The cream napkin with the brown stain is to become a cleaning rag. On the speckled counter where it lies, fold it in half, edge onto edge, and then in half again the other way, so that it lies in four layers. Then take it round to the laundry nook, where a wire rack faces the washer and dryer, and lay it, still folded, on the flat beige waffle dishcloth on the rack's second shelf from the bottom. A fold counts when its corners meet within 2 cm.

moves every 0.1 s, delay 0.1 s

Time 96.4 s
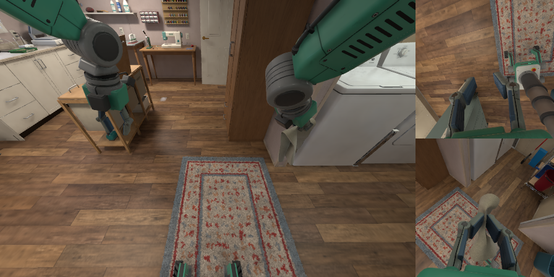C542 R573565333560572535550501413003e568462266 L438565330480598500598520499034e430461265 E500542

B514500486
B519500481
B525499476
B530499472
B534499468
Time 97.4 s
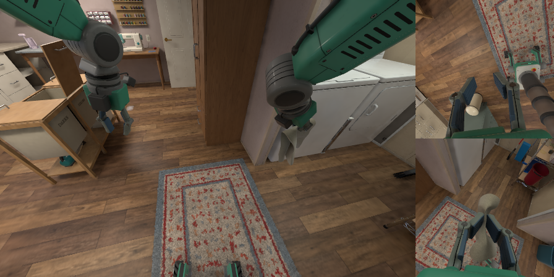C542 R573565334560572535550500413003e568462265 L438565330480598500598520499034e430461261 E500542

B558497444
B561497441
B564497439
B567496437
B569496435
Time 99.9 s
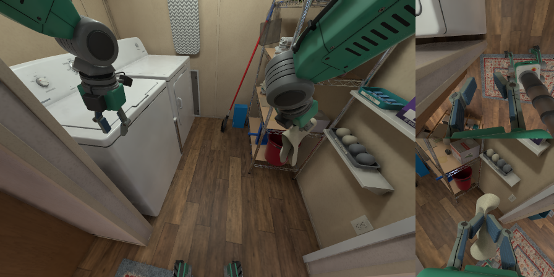C542 R571564331560572535550501413003e564461261 L437564328479598500598521499034e426460257 E500542

B537500466
B532499469
B528498473
B523499478
B518500483
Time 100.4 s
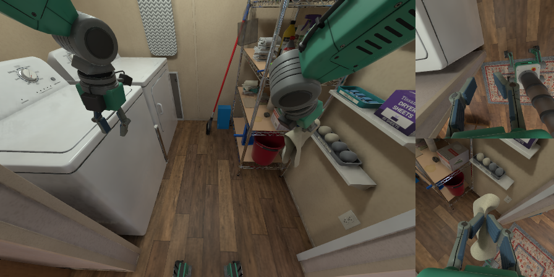C542 R573564330560572535550501413003e568460258 L438564326479598500598521499034e429458256 E500542

B513500487
B508500492
hold
hold
hold
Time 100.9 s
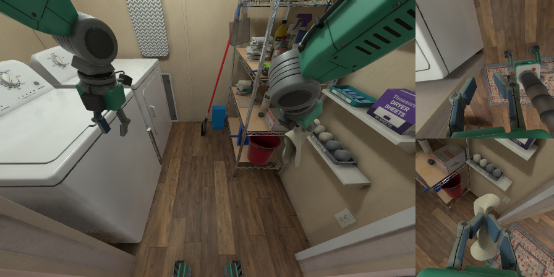C542 R573564330560572535550500413003e568460259 L438564326479598500598521499034e429458257 E500542

hold
hold
R501501499
hold
hold
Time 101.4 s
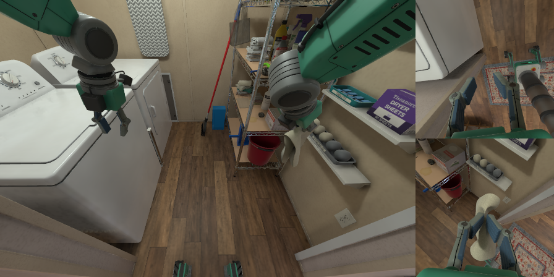C542 R573564330560572535550500413003e568460259 L438564326480598500598520499034e430458258 E500542

L500501498
hold
hold
hold
hold
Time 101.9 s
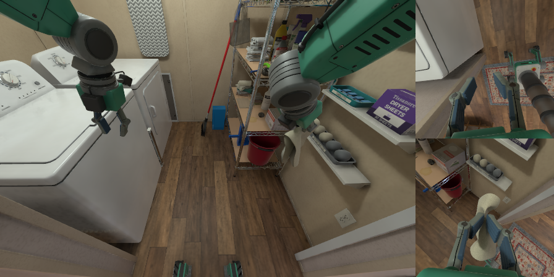C542 R573564330560572535550500413003e568460259 L438564326480598500598520499034e429458258 E500542

hold
hold
hold
hold
hold
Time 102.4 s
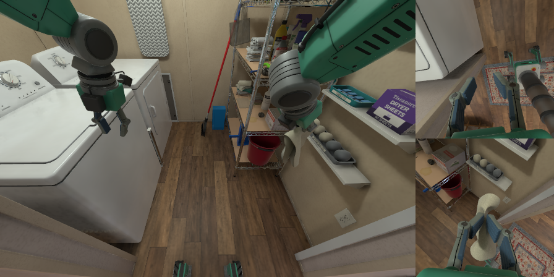C542 R573564330560572535550500413003e568460259 L438564326480598500598520499034e429459258 E500542

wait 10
E488501
E462503
E429506
E402508
E392509
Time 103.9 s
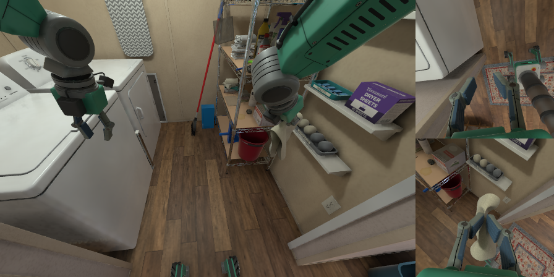C543 R559564338555572542561500420003e563459267 L426564317480598497597520512034e426458248 E493543

E401509
E430506
hold
hold
hold
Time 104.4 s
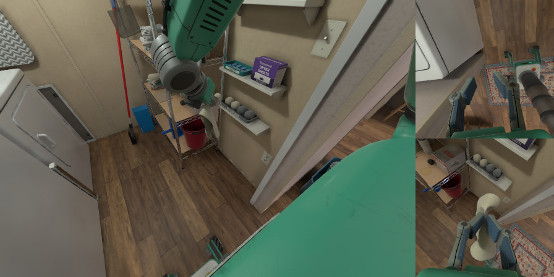C545 R504563352530572562590500456003e540459290 L395563273483598488582520554034e426457212 E466545

hold
hold
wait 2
B502500500
B505501500
B510502500
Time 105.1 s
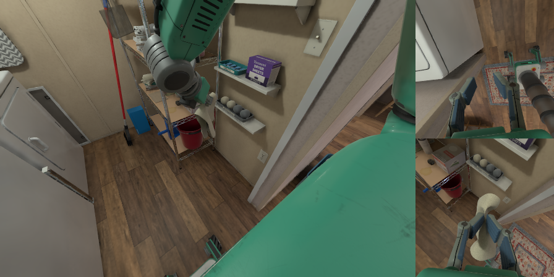C545 R502563352529572563590501457003e539459291 L394563272483598488581520556034e426457211 E465545

B516503501
B521503501
B526504501
B531505502
L501500499 B536506502
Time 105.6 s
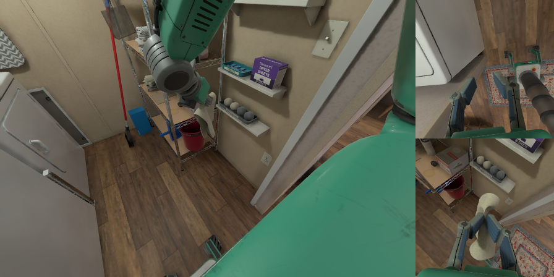C545 R502563352529572563590501457003e538459291 L394563272483598488581521556034e426458211 E465545

B540507502
B544508503
B549508503
B553508503
B556509503
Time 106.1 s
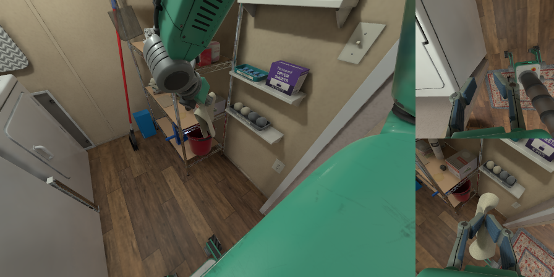C545 R502563352529572563590501457003e538459291 L394563272483598488581521556034e426458211 E465545

B559510503
B563510503
B565511503
B567511504
B569512504
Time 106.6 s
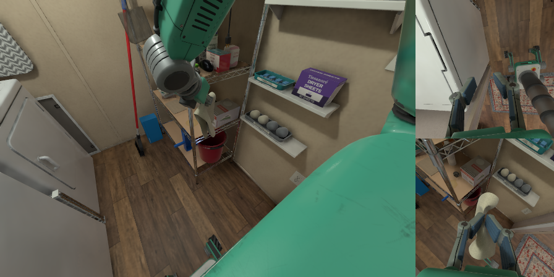C545 R502563352529572563590501457003e538459291 L394563272483598488581521556034e426457210 E465545

B571512504
B571512504
R493502505 B572512504
B573512504
B574512504
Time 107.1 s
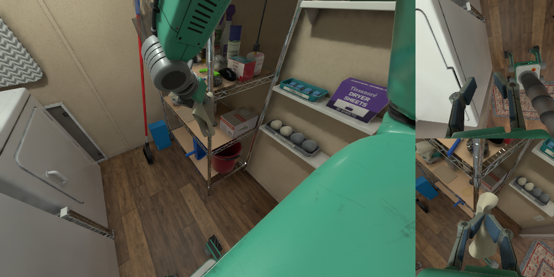C545 R500563355529572563591501458003e535460297 L392563274483598488580520556034e422459216 E465545

B573512504
B573512504
B572512504
B570512504
B568511504
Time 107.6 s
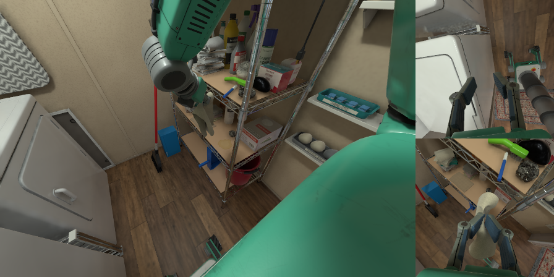C545 R500563355529572563591501457003e535460296 L392563275483598488581520556034e422459216 E465545

B566511503
B563510503
B560510503
B557510503
B554509503
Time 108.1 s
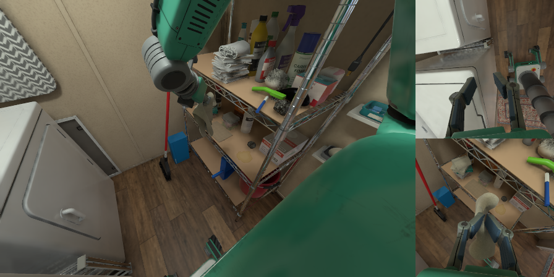C545 R500563355529572563590500457003e535460296 L392563274483598488581520556034e422459216 E465545

B551508503
B547508503
B542507502
B538506502
B533505502
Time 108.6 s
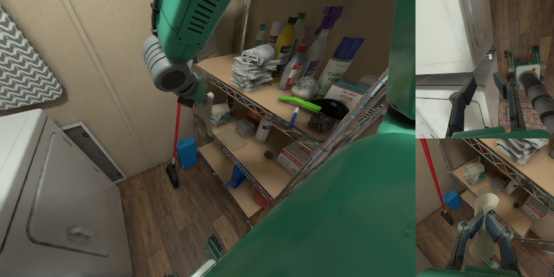C545 R500563355529572563590500457003e536460296 L392564274483598488581520556034e423459216 E465545

B528505502
B523504501
B519503501
B514502501
B508501500
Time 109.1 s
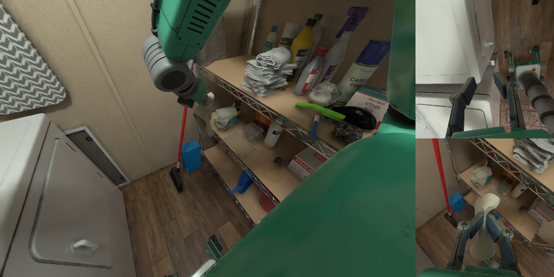C545 R500563355529572563590500457003e536460296 L392563274483598488581520556034e423459216 E465545

hold
hold
hold
hold
hold
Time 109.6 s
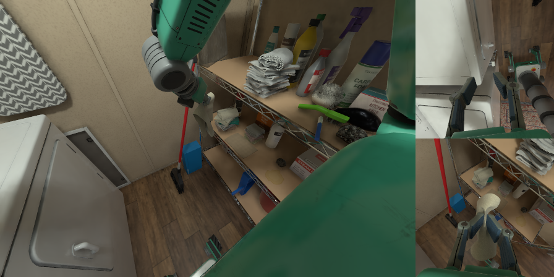C545 R500563355529572563590501457003e535460296 L392563274483598488581520556034e422459216 E465545

hold
hold
hold
hold
hold
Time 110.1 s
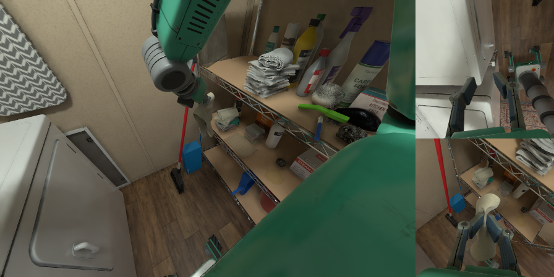C545 R500563355529572563590500457003e535460296 L392563275483598488581520556034e422459216 E465545

hold
hold
hold
hold
hold
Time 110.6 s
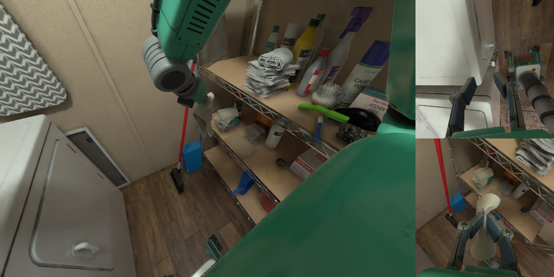C545 R500563355529572563590500457003e535460296 L392563275483598488581520556034e422459216 E465545

hold
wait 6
R501499499 L501499499
R501504499e499507502 L501504499e499507502
R501513499e499515502 L501512499e499516502
R501518499e499521502 L501518499e498522502
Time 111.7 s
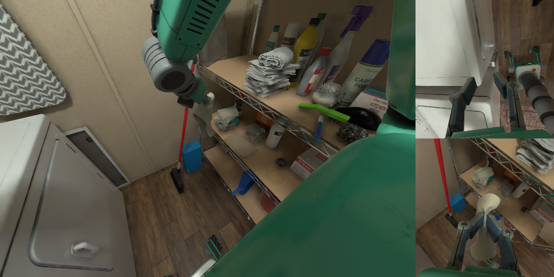C545 R500563355529572563590501457003e535459297 L392564275483598488581520556034e422458216 E465545

R501517500e499521501 L501517499e498521502
R501511500e500515501 L501512499e499515502
R501504499
hold
hold
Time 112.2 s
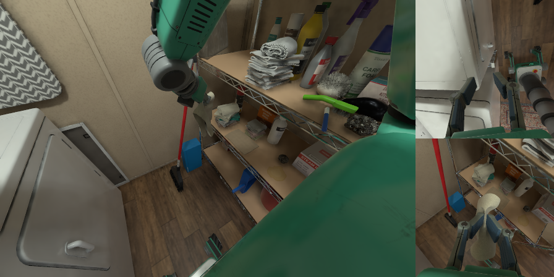C545 R500563355529572563590501457003e535460296 L392563274483598488581521556034e422459216 E465545

hold
hold
hold
R510515505500504499500
R519532511501508497500
R524539513501510497500
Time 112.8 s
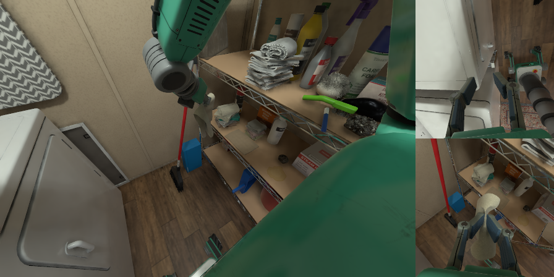C545 R502566356531572562589500455003e533461298 L392563275483598488581520556034e422459217 E465545

R525537511501510497500e477523521
R527535509502509498500e480523522
R529534509503509499500
R530534509503509500500
R531534508503509501500
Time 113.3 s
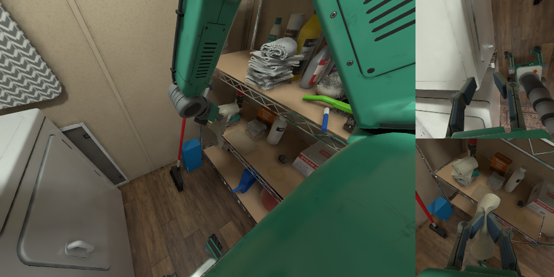C545 R515586362545569557580497440003e521473308 L392563274483598488581520556034e422459216 E465545

R532533508503509501500
R533532508504508502500e490528522
R533532508505507503500e492528523
R535532507505507504500
R537531506505507504500
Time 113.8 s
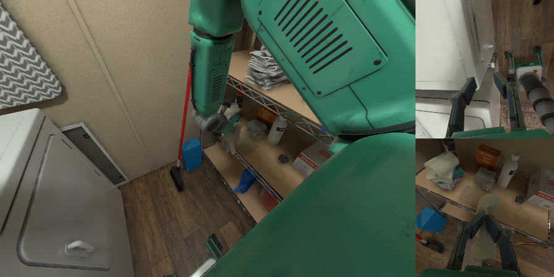C545 R533605367552566554569504428003e513487318 L392563274483598488581520556034e422459216 E465545

R539532504506507505500
R542532502507508506500e507534529
R545531501508508507500e517533534
R544527503508508507500e524530533
R543523504507507506500
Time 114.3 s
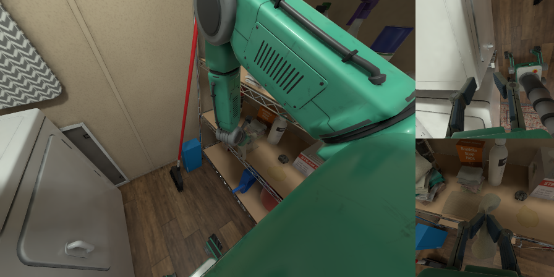C545 R555624370553565554557519420003e516505333 L392564274483598488581520556034e422459216 E465545

R540518507507505506500
R538514509508502506500
R536510511508500505500
R533507511508499504500
R519503507505499503500
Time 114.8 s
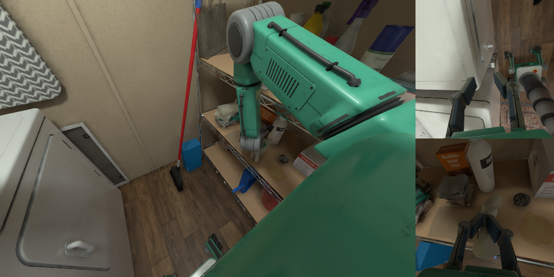C545 R576634374551563559549536420003e532517347 L392563274483598488581520556034e422458216 E465545

R506499502
R499497499
hold
hold
hold
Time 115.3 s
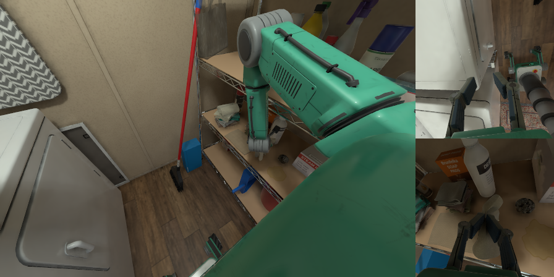C545 R581635376548561562548540422003e537519349 L392563274483598488581521556034e422459216 E465545

R499498499
R498498499
hold
hold
hold
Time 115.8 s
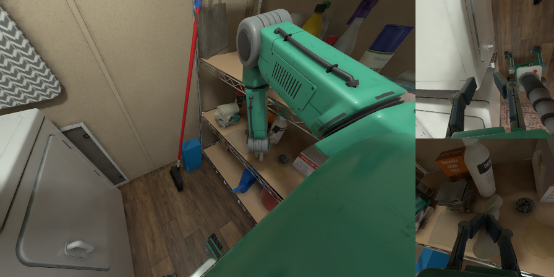C545 R580635376549561562548540422003e537519349 L392563274483598488581521556034e422459216 E465545

hold
hold
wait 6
R494500506
R488502513
R485503517
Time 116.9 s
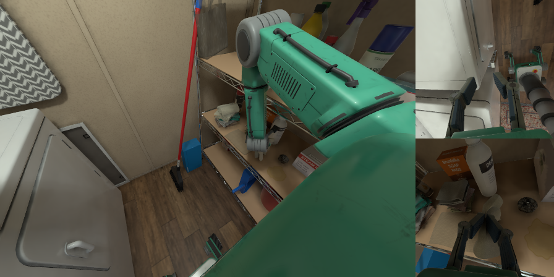C545 R578636379548561562549541423003e536519349 L392563274483598488581521556034e422459216 E465545

R485504518
R484507520
R484510522499500499500
R484511523497500498500
R485512523496500498500
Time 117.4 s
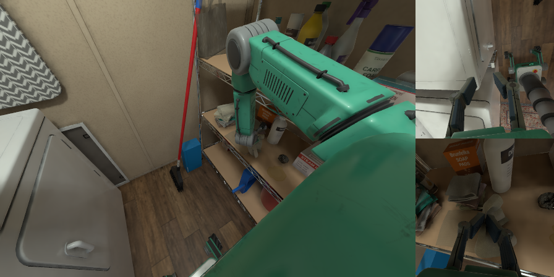C545 R570641390550562561549539422003e531523348 L392563274483598488581521556034e422459216 E465545

R487511521496500498500
R488510518495500497500
R489509516494500496500
R489510515493500495500
R490511514491500495500
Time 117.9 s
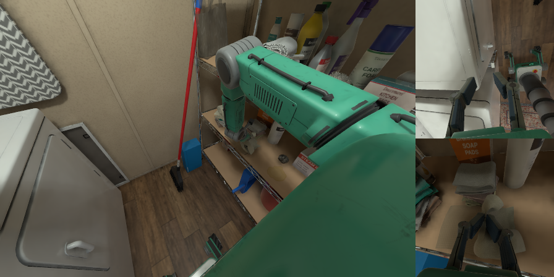C545 R564648401554564555551527418003e525531346 L392563274483598488581521556034e422458215 E465545

R490511514490500494500
R490512515489499493500
R489514516486499491500
R491513515485500490500
R492512513484500490500
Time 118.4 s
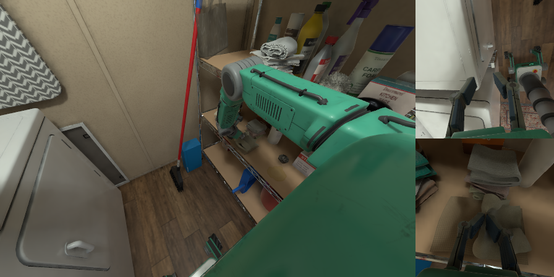C545 R558656410563567540553501415003e529542349 L392563274483598488581521556034e422458215 E465545

R493510510485499491500
R494508507488499492500
R496506505490500493500
R497504503491500494500
R499501501494499497500
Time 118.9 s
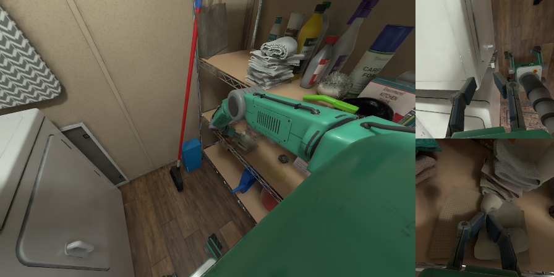C545 R555661415573564523550473418003e535562348 L392563274483598488581521556034e422458215 E465545

hold
hold
hold
R501493496505500503500
R503488492510500506500
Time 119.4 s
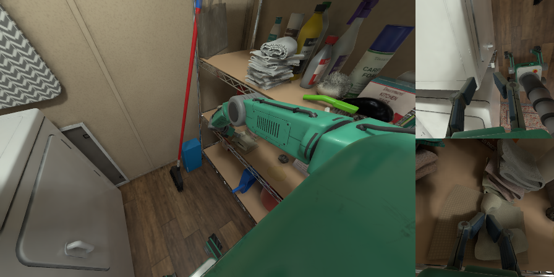C545 R555662416573564522551470419003e536566347 L392563274483598488581521556034e422458215 E465545

R505483489512500507500
R507480486512501508500e495459505
R508476484512501509500e495456502
R510474481513500510500e489456497 Le498500505
R511472478513500510500
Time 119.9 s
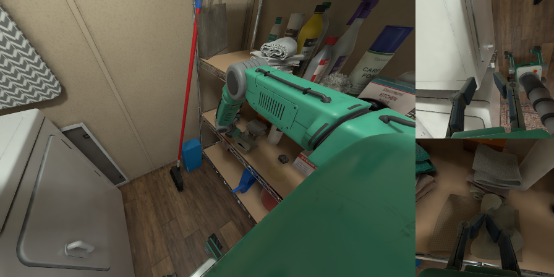C545 R558653409563568538554497416003e533543350 L392564274483598488581521556034e422459215 E465545

R512471475511501510500
R513471475509501508500
R515473474508501507500e491473490
R514477474507501506500e504474496
R513481476505501504500
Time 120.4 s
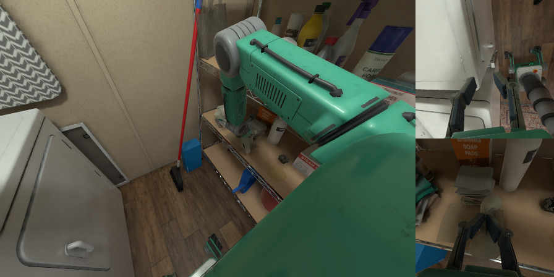C545 R565638396552569551552521417003e523522344 L392563274483598488581521556034e422458216 E465545

R511485480504501502500
R509490482
R508493484501500501500
R507494487
R504496492
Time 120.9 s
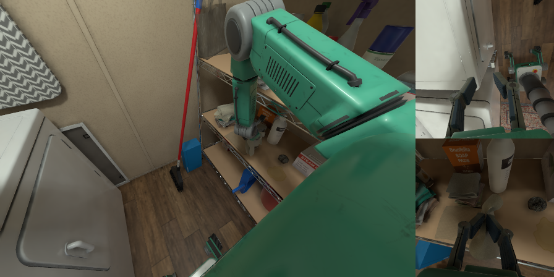C545 R570633387549568554551527418003e529513344 L392563274483598488581521556034e422459216 E465545

hold
hold
R500498499
R500498499501500500500
hold
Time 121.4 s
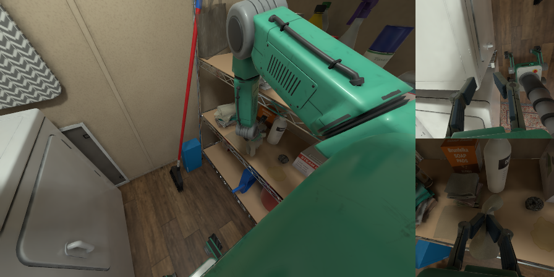C545 R571633385550568554551527418003e530512344 L392563274483598488581521556034e422459216 E465545

hold
hold
hold
hold
R495501498502500501500
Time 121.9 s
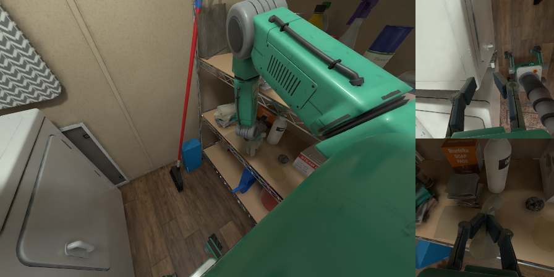C545 R571633386549568554551528419003e530513345 L392563274483598488581521556034e422459216 E465545

R489505499504501501500
R487507501504501501500
R488508504503500500500
R489509507
R489511509
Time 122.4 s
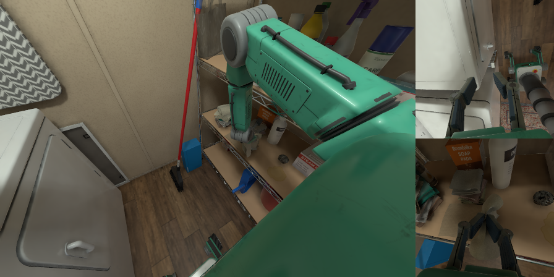C545 R565637387549566557550532420003e527517345 L392563274483598488581521556034e422459216 E465545

R489512512500500499500
R489514514499501498500
R488516516497501497500
R488517518495500495500
R489518520492500493500e502525504
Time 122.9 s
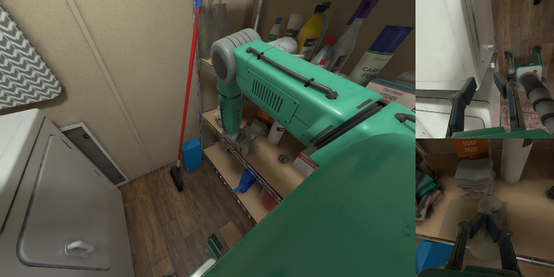C545 R559646395553565554551527418003e522527344 L392563274483598488581521556034e422459216 E465545

R489518521489500492500
R491517520487500492500
R492516517486499492500
R494514515486499491500
R495512513486499491500
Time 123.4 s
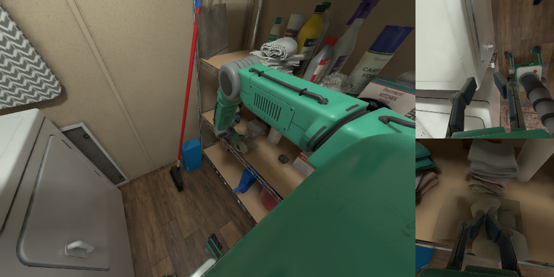C545 R554656406563567539553500415003e527541348 L392563274483598488581521556034e422459216 E465545

R496510510487500492500
R496508508488500492500
R497505506489499493500
R498503504491499494500
R499501501495500496500
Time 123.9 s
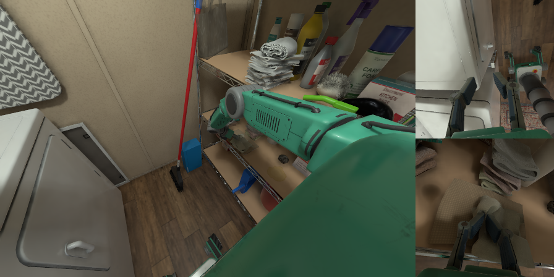C545 R552662412573565524551473418003e534560348 L392563274483598488581521556034e422458215 E465545

R499500499498500499500
hold
hold
hold
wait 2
R499496502503500502500
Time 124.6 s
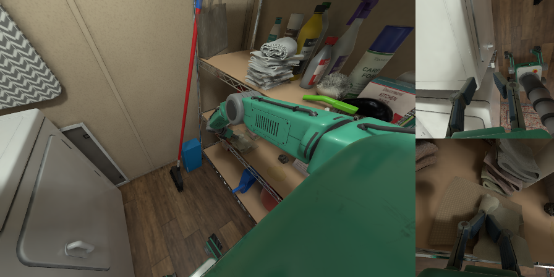C545 R552662412574564521550469419003e534565347 L392563274483598488581521556034e422459216 E465545

R497495504506500503500
R495495506507500504500
R495496506507500504500
R495496507507500505500
R495498507507500505500
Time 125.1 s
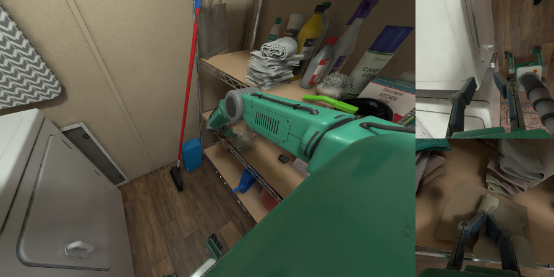C545 R550661415570566528552481417003e533562348 L392563274483598488581521556034e422459216 E465545

R495499507507500504500
R495500506507500504500
hold
hold
R499498499
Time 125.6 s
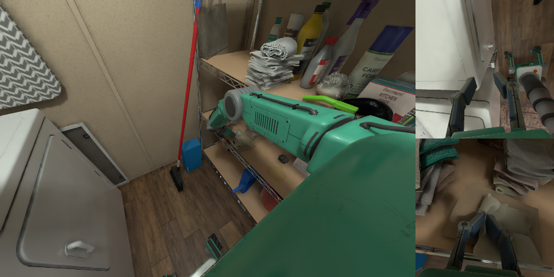C545 R548662419566567535552493415003e533561348 L392563274483598488581521556034e422459216 E465545

hold
hold
R501491497501500500500
R502483496502500501500
R502477496503500501500
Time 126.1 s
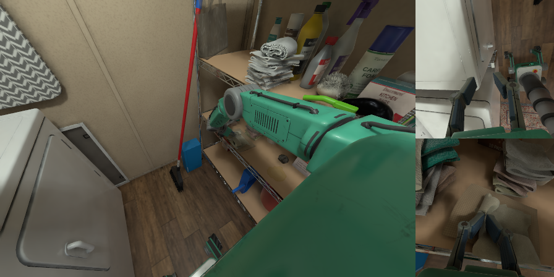C545 R548660418565567536553494415003e532560348 L392563274483598488581521556034e422459215 E465545

R503475493502500501500
R505472489503500502500e500465504
R507469485504500502500
R509468481504500502500
R508468478503501502500
